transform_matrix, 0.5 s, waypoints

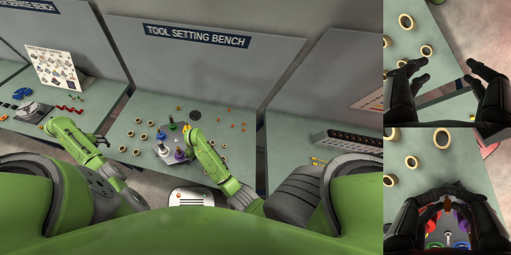R 336 -10 112, 0 0 -100, -71 70 0, 0, tips 18 -7 143, 18 3 141, -18 14 145, -18 -13 145. L 360 535 161, 0 0 -100, -71 71 0, 71, tips 18 43 146, 18 -43 147, -18 -43 147, -18 43 147. Base. Head 0 60. Camera 99 2 864, 50 0 -87, 0 -100 0
right matrix: -0.703 -0.712 0.002 0.336 -0.712 0.703 0.001 -0.010 -0.002 0.000 -1.000 0.112; gripper: 0.000; thumb: 0.018 -0.007 0.143; index: 0.018 0.003 0.141; middle: -0.018 0.014 0.145; ring: -0.018 -0.013 0.145
left matrix: -0.709 -0.706 0.001 0.360 -0.706 0.708 -0.002 0.535 0.001 -0.002 -1.000 0.161; gripper: 0.071; thumb: 0.018 0.043 0.146; index: 0.018 -0.043 0.147; middle: -0.018 -0.043 0.147; ring: -0.018 0.043 0.147
base: 0.000 0.000 0.000
head: -0.001 1.048

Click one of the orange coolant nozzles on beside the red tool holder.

right matrix: -0.703 -0.712 0.002 0.340 -0.712 0.703 0.001 -0.008 -0.002 0.000 -1.000 0.102; thumb: 0.018 0.007 0.135; index: 0.018 -0.016 0.130; middle: -0.018 -0.017 0.128; ring: -0.018 0.018 0.127
left matrix: -0.707 -0.707 0.003 0.360 -0.707 0.707 -0.002 0.535 -0.001 -0.003 -1.000 0.161; thumb: 0.019 0.043 0.146
